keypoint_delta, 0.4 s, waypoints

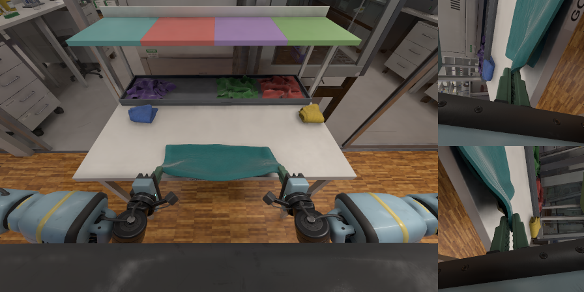R 214 476 268, 0 34 94, 0 -94 34, 7. L -206 477 268, 0 34 94, 1 94 -34, 3. Base. Head 0 52. Camera 1337, 0 78 62, 100 0 0

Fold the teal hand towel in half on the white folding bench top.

R500508499500503498500495501 L500500500500496501500505498 B500500500 E500500
